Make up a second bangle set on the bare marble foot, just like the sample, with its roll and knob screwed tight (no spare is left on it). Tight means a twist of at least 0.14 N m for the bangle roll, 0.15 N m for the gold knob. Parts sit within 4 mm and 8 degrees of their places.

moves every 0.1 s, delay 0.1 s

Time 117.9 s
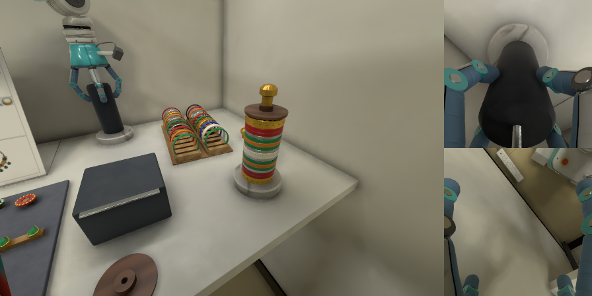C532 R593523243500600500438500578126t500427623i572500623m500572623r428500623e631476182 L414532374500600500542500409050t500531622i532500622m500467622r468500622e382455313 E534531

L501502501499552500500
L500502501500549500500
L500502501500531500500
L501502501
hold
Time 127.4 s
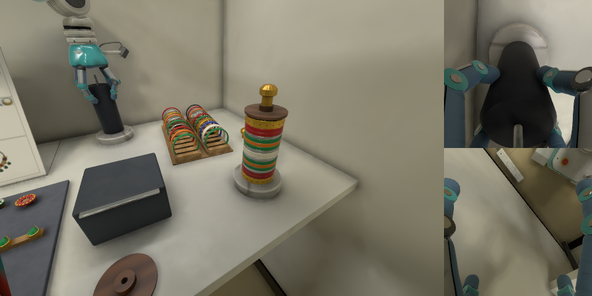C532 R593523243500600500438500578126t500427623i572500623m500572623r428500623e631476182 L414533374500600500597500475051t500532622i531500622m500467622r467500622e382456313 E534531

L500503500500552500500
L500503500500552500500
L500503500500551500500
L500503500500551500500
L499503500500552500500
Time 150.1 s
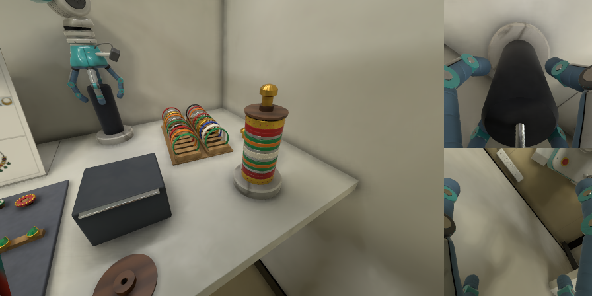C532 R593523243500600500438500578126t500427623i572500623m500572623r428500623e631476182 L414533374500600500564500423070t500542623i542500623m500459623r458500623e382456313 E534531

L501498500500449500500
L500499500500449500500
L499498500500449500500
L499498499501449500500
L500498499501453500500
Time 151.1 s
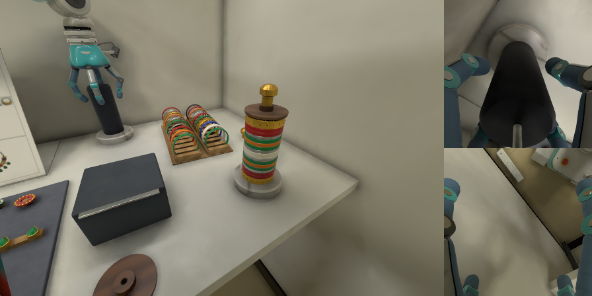C532 R593523243500600500438500578126t500427623i572500623m500572623r428500623e631476182 L414533374500600500590500543070t500542623i542500623m500458623r458500623e382456313 E534531

hold
Lt500496500i496500500m500504500r504500500
Lt500488500i488500500m500512500r512500500
Lt500488500i488500500m500512500r512500500
Lt500494500i494500500m500505500r506500500
Lt500495498i492500497m500509497r509500497
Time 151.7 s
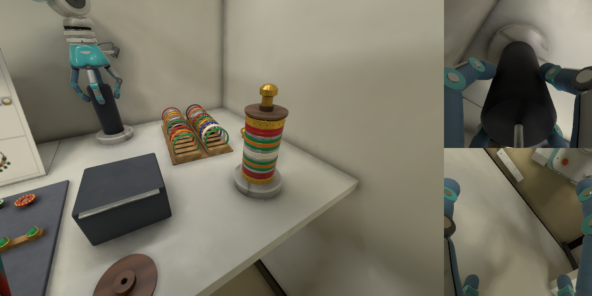C532 R593523243500600500438500578126t500427623i572500623m500572623r428500623e631476182 L414533374500600500590500543054t500533623i534500624m500466624r465500624e382456313 E534531

Lt500488495i483500494m500519493r519500493
Lt500482492i475500489m500528488r528500488
Lt500482493i477500490m500526489r527500489
Lt500483494i477500491r526500490
hold
L500498499
L500500499
L500502499500503500500
L500503499500522500500
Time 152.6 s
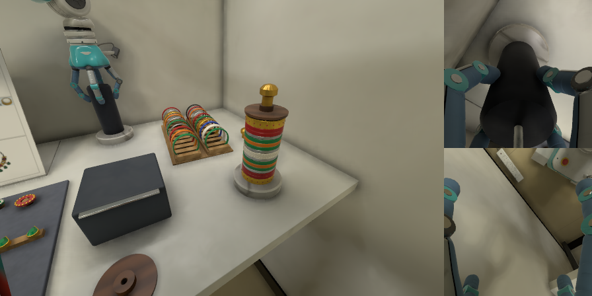C532 R593523243500600500438500578126t500427623i572500623m500572623r428500623e631476182 L414533374500600500590500543050t500531622i531500622m500468623r467500623e382456313 E534531

L500503499500541500500
L500503499499550500500
L500503499499552500500e503499503
L500503499500552500500
L500503499500552500500
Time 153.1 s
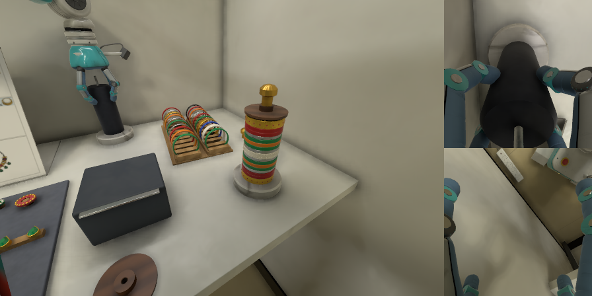C532 R593523243500600500438500578126t500427623i572500623m500572623r428500623e631476182 L414533374500600500594500466050t500532622i531500622m500468622r467500623e382455313 E534531

L499503500500552500500
L499503500500553500500
L499503500500552501500
L499503500500552501500
L499504500499552500500
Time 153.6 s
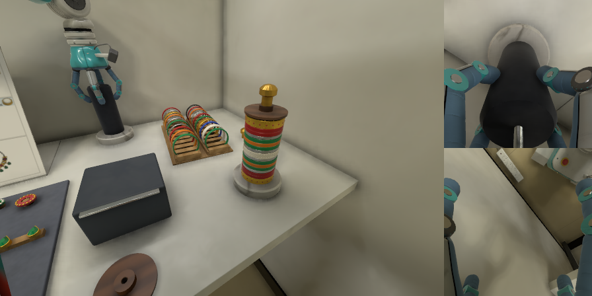C532 R593523243500600500438500578126t500427623i572500623m500572623r428500623e631476182 L414533374500600500534500406050t500532622i531500622m500468622r467500623e382456313 E534531

L499504500499549500500
L499504501500531500500
Lm499525490
L500503501500502500500
hold
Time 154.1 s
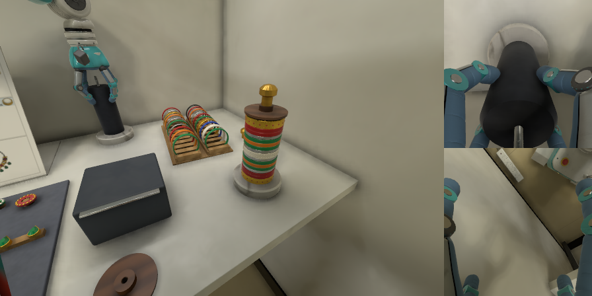C532 R593523243500600500438500578126t500427623i572500623m500572623r428500623e631476182 L414533374500600500469500405050t500532622i531500622m500468622r467500622e382456314 E534531

Lt500487496i483500495m499519494r520500494
L499502500t500496499i494500499m500507499r507500499
L499501500t500501500i501500500m500499500r499500500
L500499500t500502500i502500500m500498500r498500500
L500498500500497500500t500503500i503500500m500497500r497500500
L500497500500479500500t500504500i504500500m500496500r496500500
L499497500500459500500t500508500i508500500m500493500r493500500
L499498500500451500500t500506500r495500500
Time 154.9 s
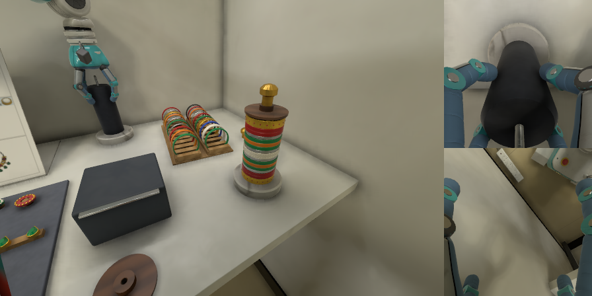C532 R593523243500600500438500578126t500427623i572500623m500572623r428500623e631476182 L414533374500600500491500400060t500537623i536500623m500464623r463500623e382456313 E534531

L499499499500449500500
L500499499500448500500
L500498500500449500500r499500500
L500498500500449500500m500499500
L499499500500449500500e502497501
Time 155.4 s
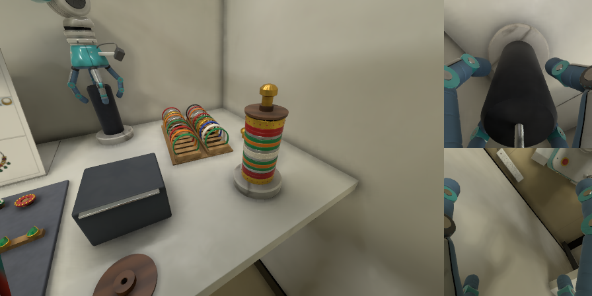C532 R593523243500600500438500578126t500427623i572500623m500572623r428500623e631476182 L414533374500600500570500429069t500542623i541500623m500459623r459500623e382456313 E534531

L499499499500449500500
L500497500501448500500
L500498499500448500500
L499498499500452500500
L499498499500471500500
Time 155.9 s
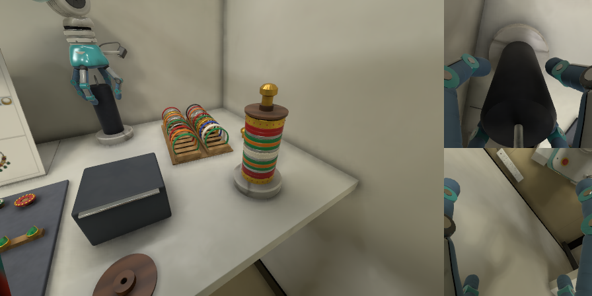C532 R593523243500600500438500578126t500427623i572500623m500572623r428500623e631476182 L414533374500600500598500518070t500542623i541500623m500458623r458500623e382455313 E534531

L500498499500490500500
hold
hold
Lt500496500i496500500m500504500r504500500
L500499500t500488500i488500500m500512500r512500500
hold
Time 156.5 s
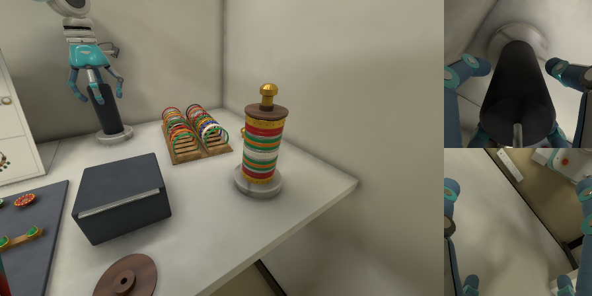C532 R593523243500600500438500578126t500427623i572500623m500572623r428500623e631476182 L414533374500600500590500543066t500540623i540500623m500460623r460500623e382455313 E534531

L499499500i492500500r508500500
Lt500497499i494500498m500507498r507500498
Lt500490496i484500494m500517494r517500494
Lt500483493i475500490m500526489r526500489
Lt500484494i476500491m500525490r525500490
hold
